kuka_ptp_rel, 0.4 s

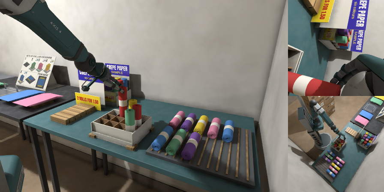R joints 54 14 119 -10 -62, 382 -488 186, -13 -73 -67, 99 -17 0, 33, tips 16 22 124, 21 70 125, 5 70 125. Torso joints 558. Base. Camera -407 -233 432, 85 -41 -32, -43 -90 0

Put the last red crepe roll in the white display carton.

PTP_REL {A1 0.06, A2 1.20, A3 0.44, A4 -1.62, A5 -0.03}
GRIP(18.2)
SET_thumb({thumb_x 0.2, thumb_y -1.3, thumb_z 0.1})
SET_index({index_x -0.6, index_y 0.6, index_z 0.9})
